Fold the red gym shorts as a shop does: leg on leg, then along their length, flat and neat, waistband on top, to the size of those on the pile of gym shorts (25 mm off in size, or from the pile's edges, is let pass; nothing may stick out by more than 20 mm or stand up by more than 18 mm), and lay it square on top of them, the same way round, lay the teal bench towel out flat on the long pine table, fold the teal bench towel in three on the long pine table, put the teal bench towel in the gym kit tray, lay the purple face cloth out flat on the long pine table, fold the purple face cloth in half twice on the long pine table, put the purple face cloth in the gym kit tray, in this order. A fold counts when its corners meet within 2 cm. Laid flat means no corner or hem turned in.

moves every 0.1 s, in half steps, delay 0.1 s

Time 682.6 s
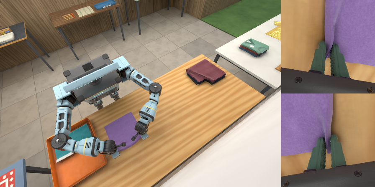C556 R431769298498600503552504415007e355706303 L482769329498600503448496585008e512707398

R495508504500500500500 L497508505
R494508506 L496506507
L496506507
hold
R498508503
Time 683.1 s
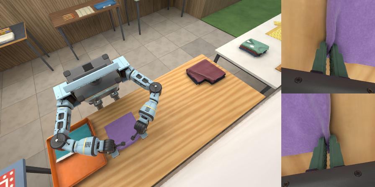C556 R430769299498600503552504415007e355706303 L481769329498600503448496585008e513707398

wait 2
R502492504498500499500 L500492504497500498500
R503476507495500497500 L498478508493500496500
R500464512491500495490 L494464513493500496500
R493460515491500495500 L491458515493500496500
R488458519491500495500 L489458521491500495500
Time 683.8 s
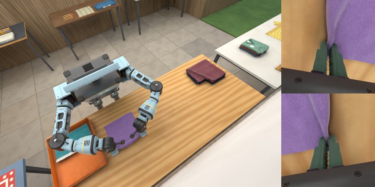C556 R430764301501600499552498415004e352702302 L480763331501600499448501585006e515703401

R487458525493500496500 L487460525491500495500
R485460528493500496500 L488460528493500496500
R482464526493500496500e478474498 L485464528495500497500e510472518
R482470526493500496500 L483468527495500497500e508474514
R485476524495500497500 L483474524495500497500
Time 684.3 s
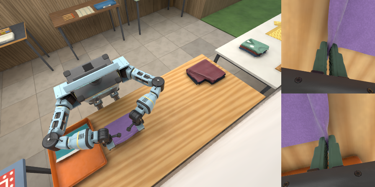C556 R426753308505600492552490415004e346696302 L477753338505600492448510585006e519697406

R492488516 L491486515
hold
hold
R500500500498500499500
R500500500
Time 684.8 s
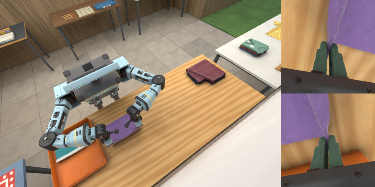C556 R425751310506599490552489415004e345695302 L475750341506599490448512585006e519696407

hold
B499500500
B490500500
B475501500
B460501500
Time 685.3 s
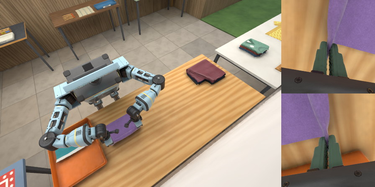C556 R424751312506599490552489415004e343695306 L474751342506599491448511585006e517696411

B452501500
B452501500
B461501500
B477501500
L503504495
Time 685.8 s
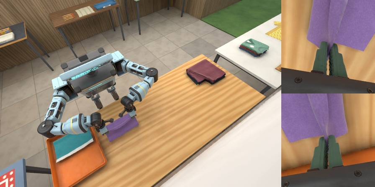C556 R412750333507599489552487415004e332695324 L462750364506599490448512585006e506696430

hold
hold
hold
hold
hold
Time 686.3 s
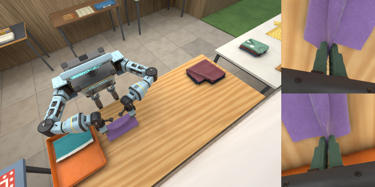C556 R412750333506599490552488415004e332695324 L462750363506599490448511585006e506696429

hold
hold
hold
hold
hold
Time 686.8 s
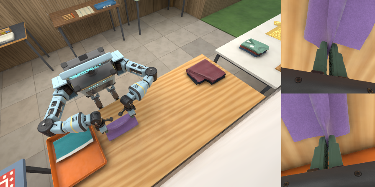C556 R412750333506599490552488415004e332695324 L462750363506599490448511585006e506696430

hold
hold
hold
hold
R499504506493500496500 L497506505493500496500
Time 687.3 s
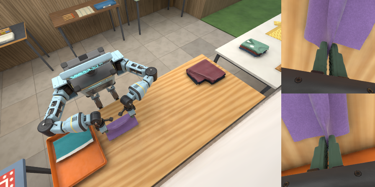C556 R412751333506599490552488415004e332695324 L462750363506599490448511585006e506696430

R497510512486500492500 L493514512486500492500
R496516518483500490500 L490516517483500490500
R496520518481500488500 L491518518481500488500
R493522519480500487500 L492522516480500487500
R487524520478500486500 L491524518478500486500
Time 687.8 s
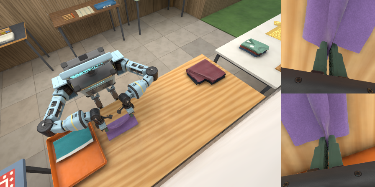C556 R411754337514596477550473418004e330697324 L460754367514596477450527582006e508698433

R488524519476500485500 L490526520479500485500
R490524517478500486500 L490526520478500486500
R491524515480500487500 L491524518478500486500
R490526517479500489500 L493522515480500487500
R489524514480500490500e509516501 L492522514483500490500e495514492
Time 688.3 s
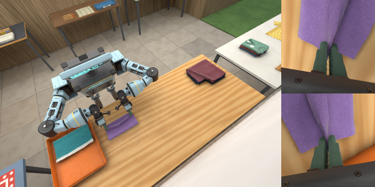C556 R408761341526587458545451426004e329703324 L458761372526587458455550574006e509704434

R493520512485500491500 L493520512486500492500
R497510505 L496512507491500495500
R499504502497500498500
hold
hold
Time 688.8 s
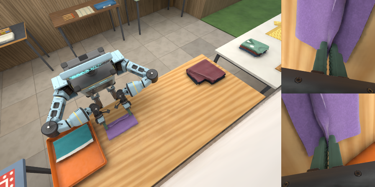C556 R407764343530581450542442431004e330705324 L456764374530581451457558569006e508706433

hold
R499502502498500499500 L498502503498500499500
R497504505497500498500 L496502507497500498500
R495504509495500497500 L493502507495500497500
R495502509495500497500 L494502506495500497500
R496502507495500497500 L496504507495500497500
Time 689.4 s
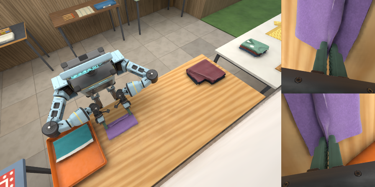C556 R406765345531580448542440432004e331706324 L455765375532580448458561568006e508707433

R498504508495500497500 L496504507
R499502506 L495504504498500499500
hold
hold
hold
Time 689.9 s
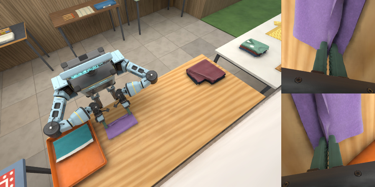C556 R405765346532578446541437433004e332707324 L454766376533578447459563567006e508708432

R500498500500500500514 L501498503500500500504
R499498502500500500518 L501496503500500500516
R499494502502500501500 L500494500502500501500
R499492502503500502508 L498492499503500502523
R498494503505500503500 L498494503505500503500
R495498511509500505500 L495496509509500505526
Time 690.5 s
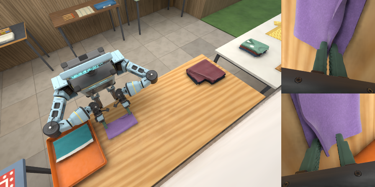C556 R405764346532579448541439432030e331706324 L454764376532579448459561568006e508707432

R489498521512500507500 L488498519512500507500
R485498528515500509505 L483500527515500509509
R484498530517500510500 L484502530517500510500
R483500527519500512503 L485502528519500512503
R484500523519500512500e494486499 L487500525519500512500
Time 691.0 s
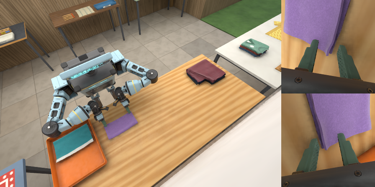C556 R402764353525588459546452425038e331705324 L451764382525588459454548575038e508706433

R485500521519500512500e494486499 L489498521519500512500
R490500513512500507500e496494500 L494498513512500507500
R497500505e497502501 L497500505
hold
hold
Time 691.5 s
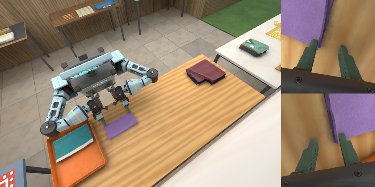C556 R399763356519593468548463421038e330703324 L449764386519593468452537579038e509705434

hold
hold
R500486496503500502505 L504486498503500502505
R501472491509500505500 L507472497509500505504
R502468489510500506500 L508466495510500506500
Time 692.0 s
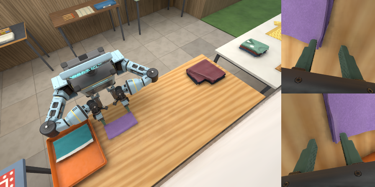C556 R399761356518594471549466420043e329701324 L450761386518594471451534580042e509703435

R501470491510500506500 L507468497510500506500
R501470491510500506500 L507468497510500506500
R498472492509500505500 L507470497509500505500
R499482494505500503504 L503482499505500503500
L500494500502500501505
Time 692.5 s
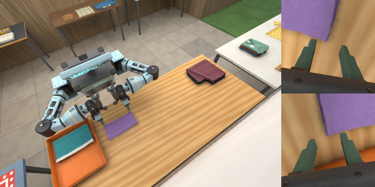C556 R399753353513597479551475417047e327697324 L451753385513597479450525583042e510698437

R500500500500500500497 L500500500
R500500500500500500500 L500500500500500500497
L500500500
hold
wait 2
R506498487501492503500 L495500497501492503500e495494492
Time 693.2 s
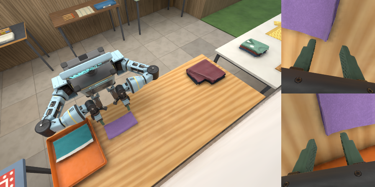C556 R399753353513597479550475417044e327697324 L451753385513597479450525583044e510698437

R510496476504484505500 L490500494501484503500
R513496471504480505500 L486500492500482504500
R514496469504478505504 L485498491500480504500
R515496467505476508500 L486498489501478506500
R517496466505474508500 L484498488501476506500
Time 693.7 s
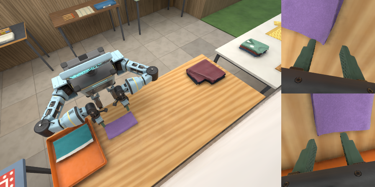C556 R402752347512598484564480426048e325697324 L448753383513597481437523574044e508698432

R515500464506472506497 L481498488500476507500
R514500466506472506500 L480500487500474507500
R514498466505470508500e507494500 L477500484500474507500
R515496467505470508500e516492501 L477498481499472506505
R514498469506468509500e516494501 L475498480499472506500
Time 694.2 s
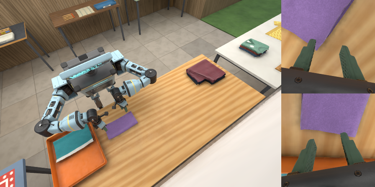C556 R406752337508599492583489445045e327696324 L443753379511598484420518557044e504700425

R511498471506468509500 L474500482500470507500
R507500476506468509500 L473500479500470507497
R507502481506466509505 L473500479500470507500
R508502484506466506500 L471500478501468506500
R508502486506466501497 L471502478500466504500e472498469
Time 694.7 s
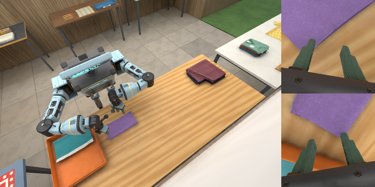C556 R409752331501600500596499472050e331696324 L435753374509599487406512532046e497701417

R510502487506466499500 L471502475501466503500
R510502487507468497500 L471504475501466503500
R510502487507468497500 L471504475501466503500
R509506489507466497500 L475504473499464502500
R510506492507466497500 L472504469500466500500
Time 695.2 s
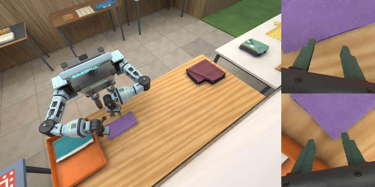C556 R411752327502600506600498503046e333699324 L428753367510599491400510500046e489701409

R509506494507468497504e504502500 L468504468500466500504
R508508495505470496500 L465504469499466502500
R507508497505470496497 L466506472501468503500
R506510499507470497500 L464508471501470503500e459500475
R504510500507472497500 L464508471499470502500
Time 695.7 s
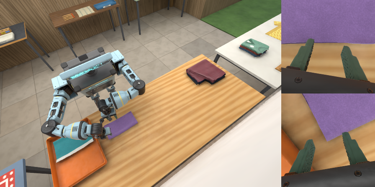C556 R413755326502599512594494532047e336701324 L419755359511599495405509469050e478703401

R503510499507474497500 L464506471500472500500
R502510501507476497500 L463508472500474500503
R503510502504482498500 L463512472500482500500
R504516505501490498500 L463518472501490498497
R504520505501496498500 L463524472502496497500
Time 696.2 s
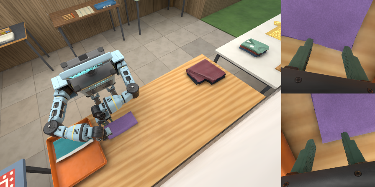C556 R414757326501598518585490551047e337703324 L409758351512599498414509449052e465704395

R501522506 L465528474
R501514503 L477520484
hold
R502500501
hold
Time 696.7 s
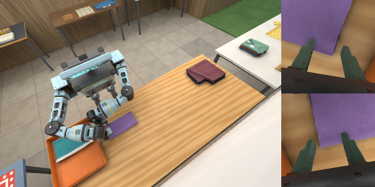C556 R415761327501598518585489552047e337705324 L403762347513599499415511448048e458707393

R500502500
R500506500 L501506498
R498514499 L503512499
R498518499 L502518501
R498522499 L500520500
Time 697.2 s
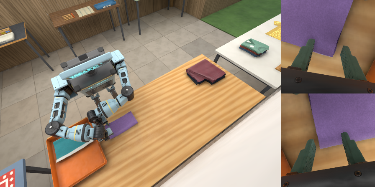C556 R415763327501598518585489552047e337707325 L403764347513599499415510448048e458708393

R500522500 L500520500
R502520501 L500518500
R502518501 L502516501
R500514500 L501512503
R500508500 L499508502
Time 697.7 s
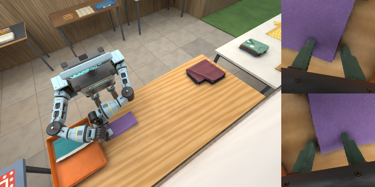C556 R415768327501598518585489552047e337709325 L403768347513599499415510448048e458710393

Le498496499
hold
hold
R500506500501500498496 L500506500501500498496
R500506500501500498491 L502506501501500498490
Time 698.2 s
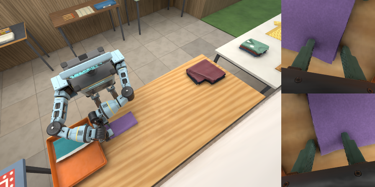C556 R415768327501598518585489552045e337709325 L403769347513599499415511448048e458709393

R502506501502500497500 L503506502502500497500
R505506503502500497492 L508506502504500498492
R509506505502500497490 L510508504505500496500
R510506504504500498495e500500500 L510508504502500497495
R510506504505500496500e500502500 L510508504503500495500
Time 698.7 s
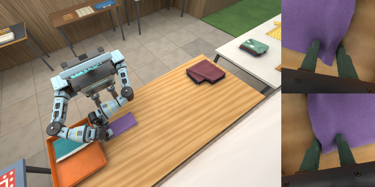C556 R416768328504598519584486552026e337709325 L404769348516599501415514449026e457709393

R508506502504500493494e496504500 L510508504504500493494
R510506504505500491500 L511508505505500491500
R508506502505500491494 L509506505505500491495
R510506504505500491500 L511508505505500491500
R507506504505500491494 L510506504505500491493
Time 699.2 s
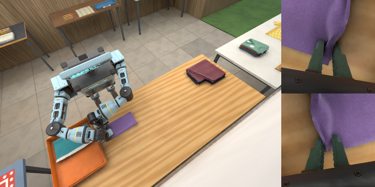C556 R417768329510597524583478551015e335711325 L406768348522597504416521449016e455708392

R507506504504500493500 L510508504505500491500
R504506500502500497496 L505508503
R504506500501500498500 L505506503502500497500
R504506500501500498495 L507506504504500498494
R503506502501500498495
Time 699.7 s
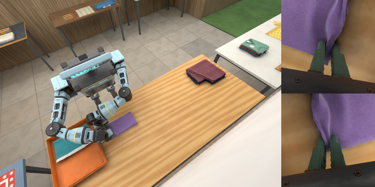C556 R418768329515595526582473550008e334712325 L407768349527596506418526450011e453708392

L503508502501500498495
L502508501501500498495
L502506501501500498495
hold
hold
